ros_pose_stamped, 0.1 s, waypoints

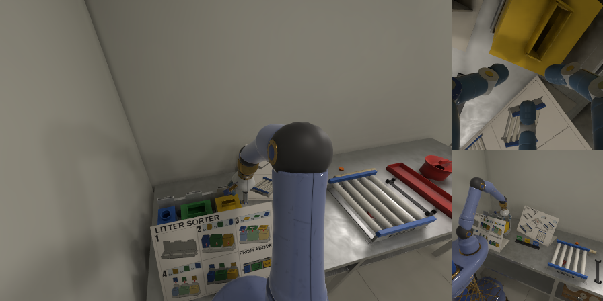R 517 -46 184, 16 4 -99, 99 -1 16, 41, tips 0 -30 147, 24 14 147, -24 14 146. Base. Camera 24 131 828, 77 -18 -61, -23 -97 0
pose: {position: {x: 0.5166, y: -0.0465, z: 0.1838}, orientation: {x: 0.706, y: 0.703, z: 0.071, w: 0.043}}
gripper: {position: 0.0411}
thumb: {thumb_x: 0.0000, thumb_y: -0.0297, thumb_z: 0.1467}
index: {index_x: 0.0241, index_y: 0.0139, index_z: 0.1465}
middle: {middle_x: -0.0243, middle_y: 0.0141, middle_z: 0.1464}
base: {forward: 0.0000, left: 0.0000, turn_left: 0.000}

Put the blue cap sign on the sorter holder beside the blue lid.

pose: {position: {x: 0.5055, y: -0.1264, z: 0.1826}, orientation: {x: 0.704, y: 0.704, z: 0.079, w: 0.045}}
gripper: {position: 0.0329}
thumb: {thumb_x: 0.0000, thumb_y: -0.0256, thumb_z: 0.1463}
index: {index_x: 0.0206, index_y: 0.0118, index_z: 0.1461}
middle: {middle_x: -0.0209, middle_y: 0.0120, middle_z: 0.1460}
base: {forward: 0.0000, left: -0.0001, turn_left: 0.000}
